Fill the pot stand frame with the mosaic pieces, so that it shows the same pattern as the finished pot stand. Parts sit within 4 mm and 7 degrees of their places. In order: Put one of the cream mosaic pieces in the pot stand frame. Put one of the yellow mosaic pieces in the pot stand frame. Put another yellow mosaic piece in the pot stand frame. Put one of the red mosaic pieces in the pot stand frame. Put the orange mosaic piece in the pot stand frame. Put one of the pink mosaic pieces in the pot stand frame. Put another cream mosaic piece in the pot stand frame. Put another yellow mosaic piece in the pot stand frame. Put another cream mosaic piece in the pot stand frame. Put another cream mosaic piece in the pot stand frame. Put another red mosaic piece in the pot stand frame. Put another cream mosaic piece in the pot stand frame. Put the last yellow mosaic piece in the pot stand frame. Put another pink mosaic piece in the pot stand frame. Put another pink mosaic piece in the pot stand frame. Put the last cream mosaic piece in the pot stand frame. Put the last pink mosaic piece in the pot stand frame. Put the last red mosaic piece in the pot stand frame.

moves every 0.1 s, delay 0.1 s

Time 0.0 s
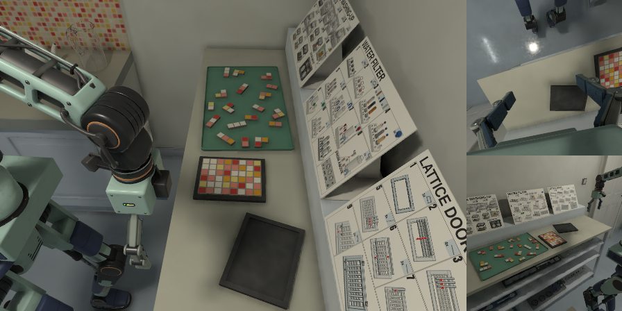C547 R462639330500600500507500600138e382541352

hold
B500501500
B502504500
B504509500
B505513500
B507517500
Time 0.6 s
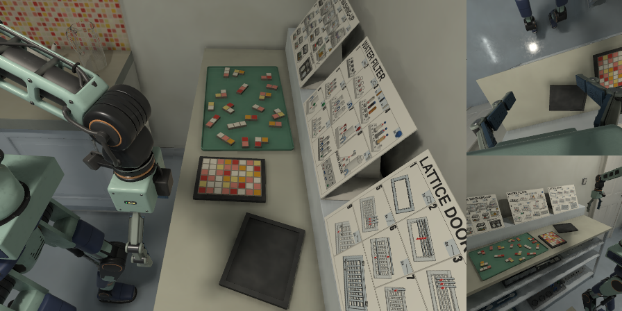C547 R464639332500600500507500600138e384541355

B509520500
B510525500
B511527500
B513530500
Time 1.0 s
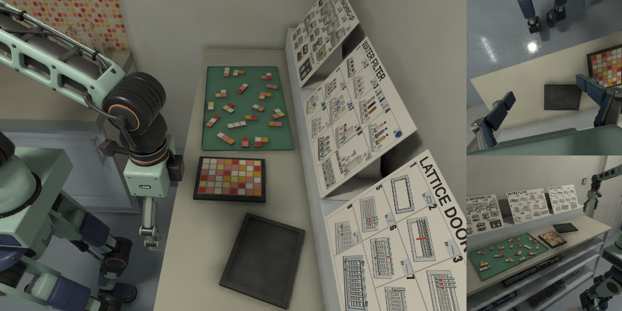C547 R468639341500600500507500600138e388541365

B514533500
B514535500
B515536500
B516537500
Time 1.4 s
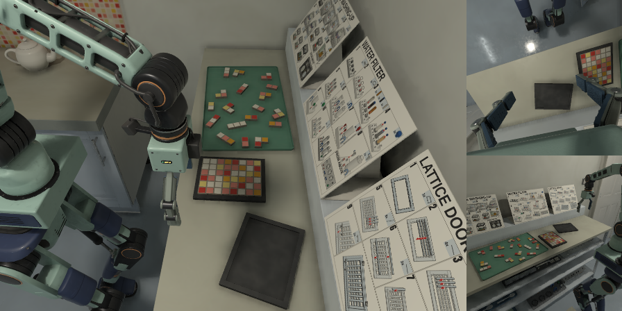C547 R475639355500600500507500600138e396541380

B516537499
B515538499
B515538500
B515537500
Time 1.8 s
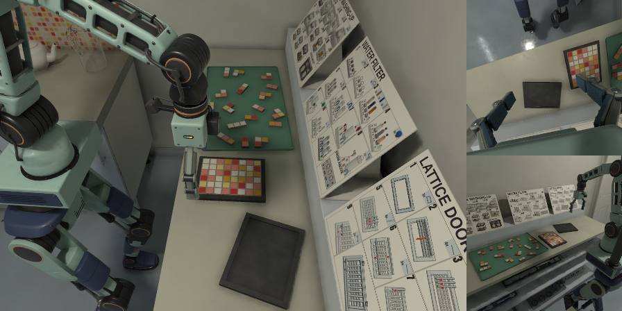C547 R482639369500600500507500600138e402541392

B515535500
B514533500
B513531500
B512528500
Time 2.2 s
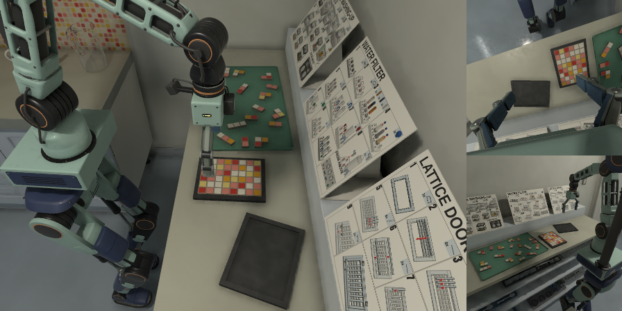C547 R490639384500600500507500600138e409541407

B510525500
B509522500
B508518500
B506514500
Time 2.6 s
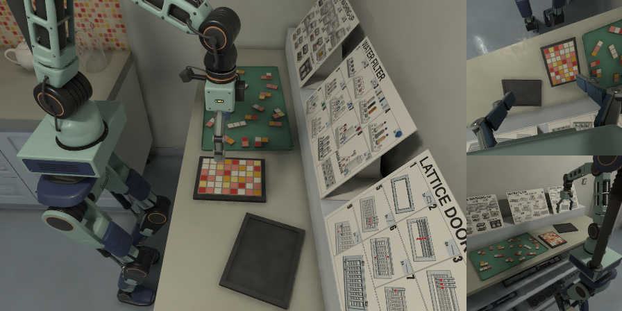C547 R495639395500600499507501600138e415541418

B504511500
B502506500
hold
hold
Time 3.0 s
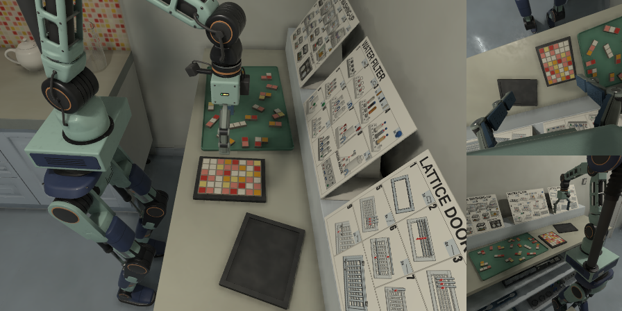C547 R497639400500600499507501600138e417541422

hold
hold
R500501505500499500500
R501502511500498500493
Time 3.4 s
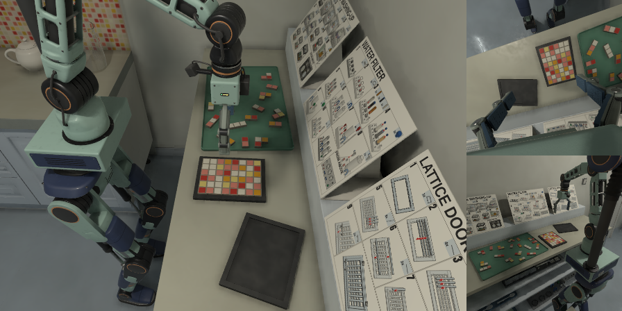C547 R497639400500600500507500600138e417541422

R502504519500496500500
R503506526500494500480
R502509535500492500500
R501511542500491500482
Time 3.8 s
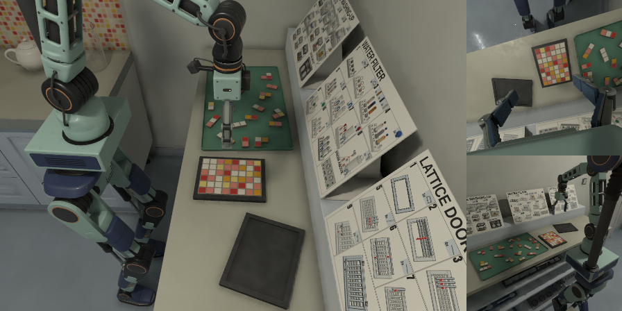C547 R498641407500600500501500600122e417541424

R502510548500489500500
R504508550500489500480
R506508550501489500500
R506508549501489500482
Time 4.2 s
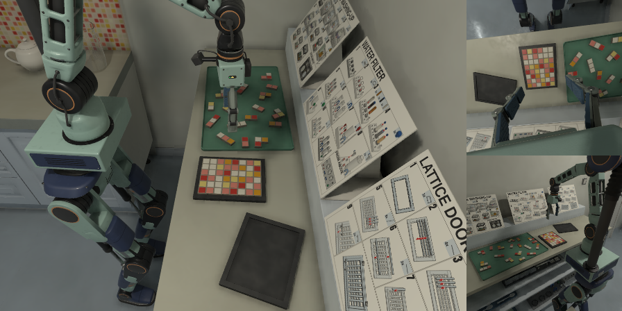C547 R500646430500600499484501599088e419542428

R506509549500489500500
R505511549500489500485
R504511549501489500500
R503511547501489500488
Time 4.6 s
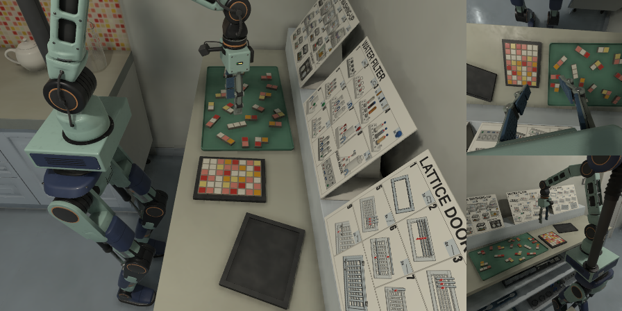C547 R502649449500600499470501595066e424543432

R503510548501489499500
R504511549501489499492
R505512550500489500500
R506513548500489500495
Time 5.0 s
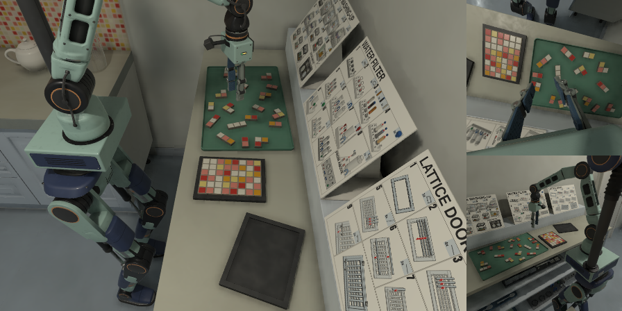C547 R504655472500600499452501588046e433548439

R506513548501489500500
R505513545501490499500
R506514545501489499500
R505513546501489500500
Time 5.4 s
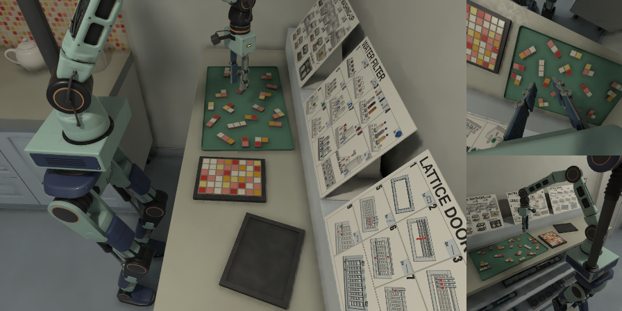C547 R506660493500600499439501579040e443555448

R504513546500490500500
R503514546500490499503
R504516547501489499500
R505518547501489499495
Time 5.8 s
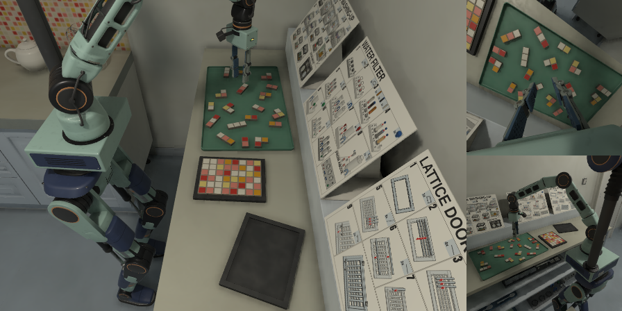C547 R508666511500600499428501570043e448563456

R506521547501490499500
R506522547501490500500
R505522541501491500500
R504522533501492499500
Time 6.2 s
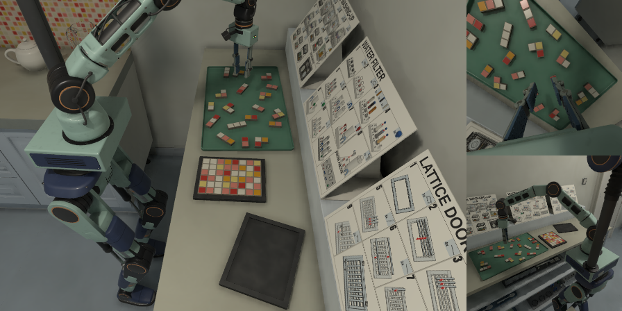C547 R510674532500600499418500557038e455577469

R503521524501494499500
R502520516501497499500
R501516508500498499500
R500510504
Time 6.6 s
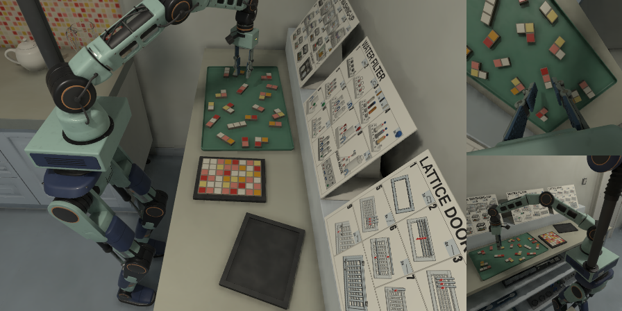C547 R512684543500600500413500550038e458590478

hold
R501501500
hold
hold
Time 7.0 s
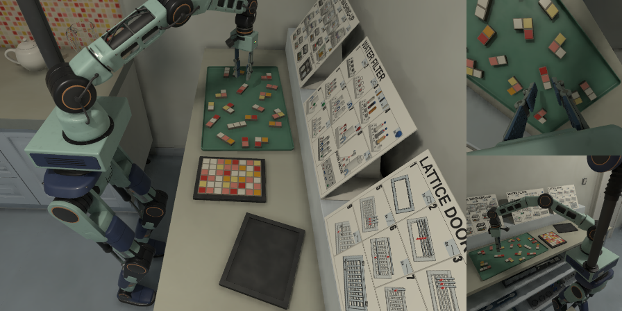C547 R512686544501600499413501549038e458591479

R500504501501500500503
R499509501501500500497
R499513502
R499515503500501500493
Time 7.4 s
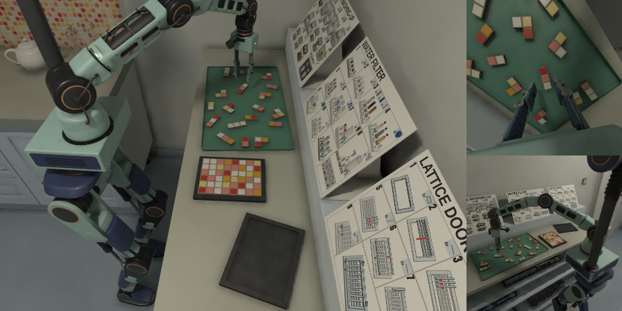C547 R512689544501600500413500549035e458593480

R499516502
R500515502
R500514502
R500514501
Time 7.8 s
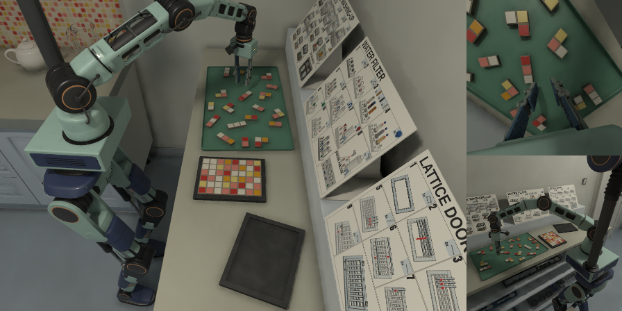C547 R511695545500600500413500549033e459596481

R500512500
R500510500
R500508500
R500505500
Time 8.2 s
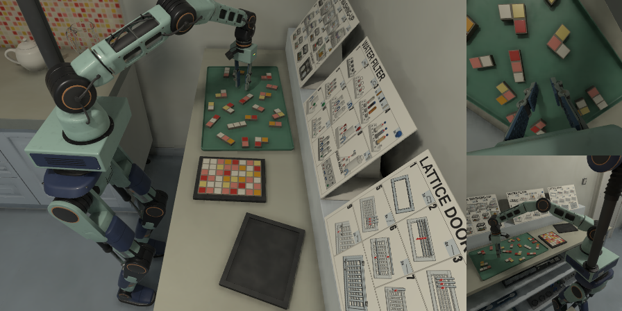C547 R511701545500600500413500549033e460599482

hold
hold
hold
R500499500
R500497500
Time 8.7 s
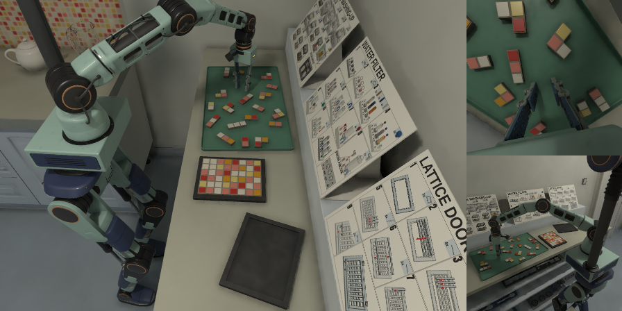C547 R511701545501600500413500549033e460599482

R500496500
R500495500
R500494499
R500493499
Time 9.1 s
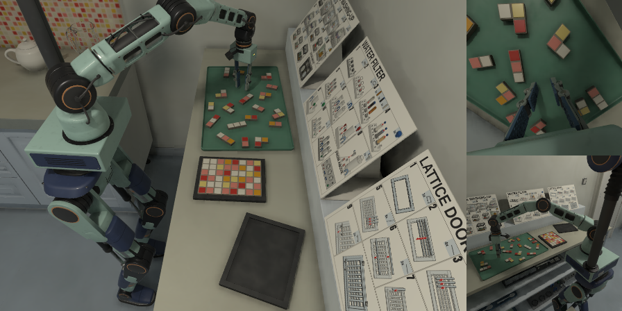C547 R511700545501600500413500549033e459598482

R501493496500501500500
R502493492500502500500
R503494486500504500500
R503496482500506500500
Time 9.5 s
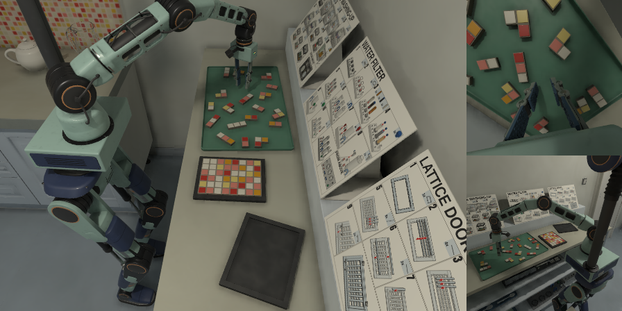C547 R512696542501600500415501552033e459594479

R504498479499506500500
R505499478500506500500
R505500479500506501500
R504501481500506501500
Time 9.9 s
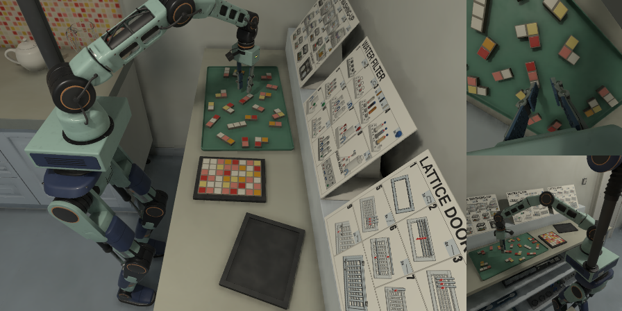C547 R514696533501600500419501559033e460589475

R503503484500504500500
R502503487500503500500
R502503491
R502504496499501500500
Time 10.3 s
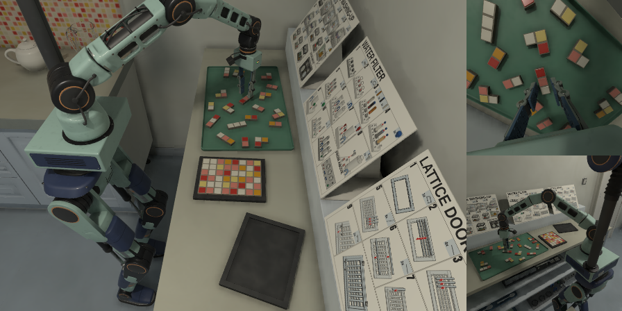C547 R515697527500600500423500564033e461586470

R501505499
R500506500
R500506500
R500506501
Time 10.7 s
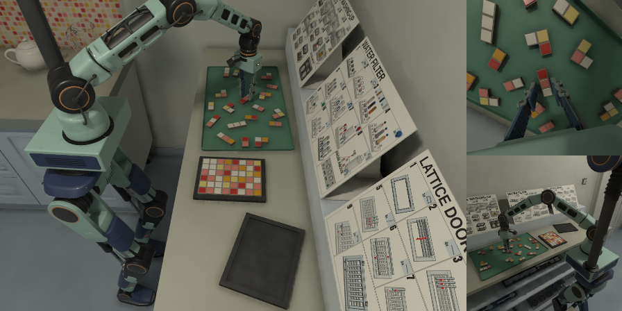C547 R515699526501600500423501564033e461588471

R500506501
R500504500
R500502500
R500502500
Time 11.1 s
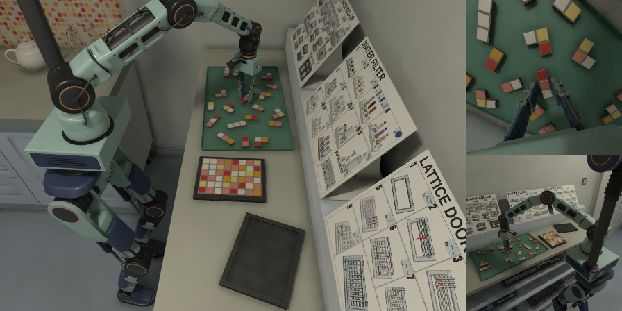C547 R515701526501600500423501564033e462589471

hold
hold
hold
R500500500500500500484
hold
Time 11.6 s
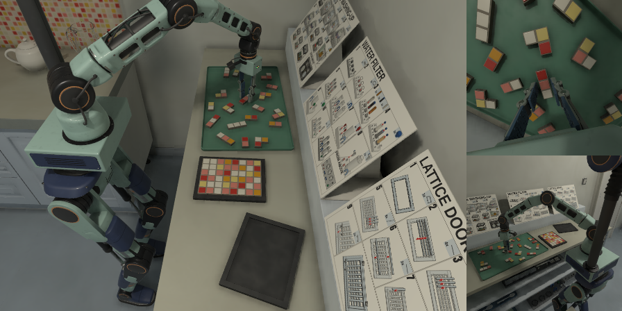C547 R515702526501600500423501564033e462589471

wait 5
R500500500500500500504
hold
hold
hold
hold
R500498500
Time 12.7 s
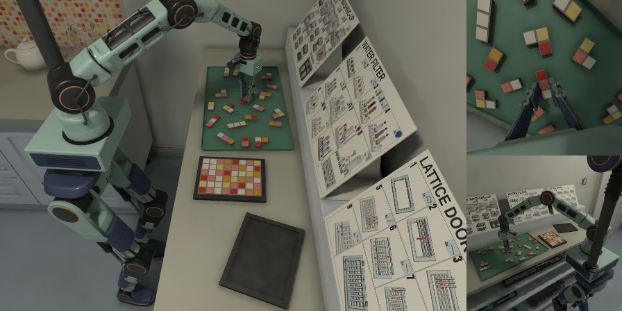C547 R515702526501600500423501564024e462589471

R500496500
R500495500
R499494500
R499493500
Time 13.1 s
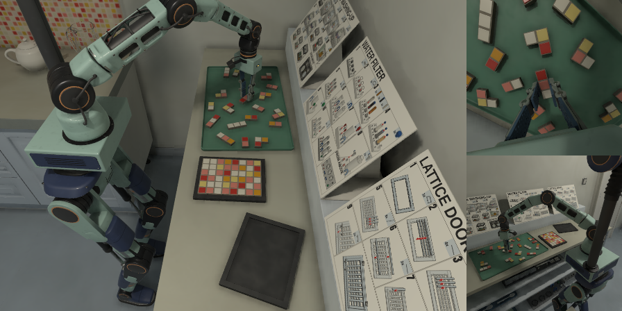C547 R515700526501600500423501564024e461588471

R500492499
R501489492
R502486483
R503486471500499500500e501482476
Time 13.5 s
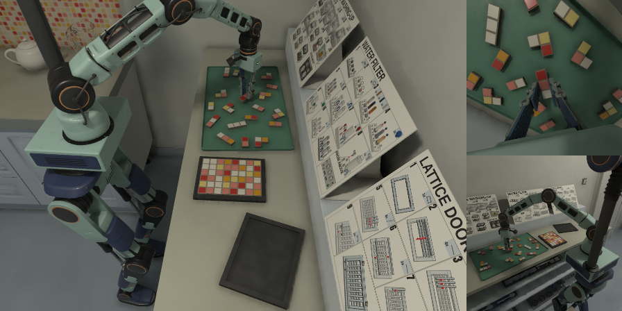C547 R515695523501600500423501564024e460583468

R503489462500498501500
R503491456500497501500
R503491454500497501500
R504492453500497500500
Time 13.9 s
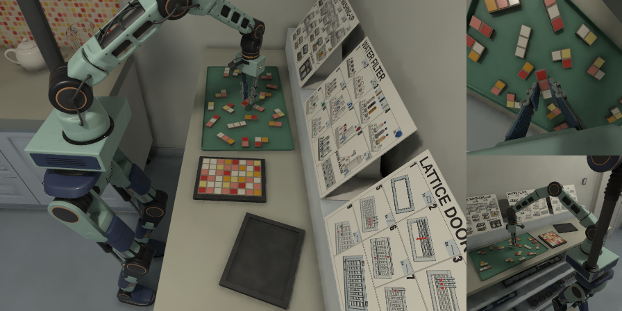C547 R517691505501600500421500561024e460575455

R505494452
R505496453499498501500
R505497454499497501500
R505497453499497500500
